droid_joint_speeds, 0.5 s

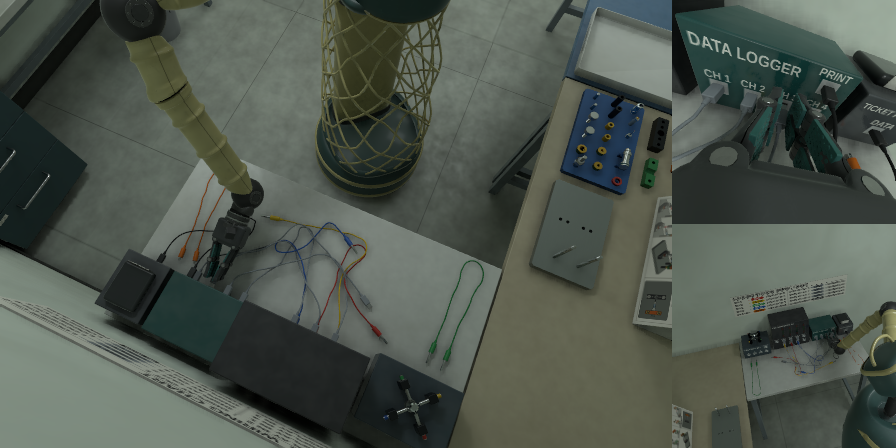R joints 107 72 18 99 -11 62 144, 654 -785 65, 68 -65 -33, -69 -72 0, 15. Torso joints 831. Base. Camera 983 -580 1175, -30 13 -95, 34 94 2

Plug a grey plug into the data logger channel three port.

[-0.01, -0.01, 0.01, -0.03, 0.01, -0.02, 0.01, 0.94, 0.000, 0.000, 0.000, 0.000]
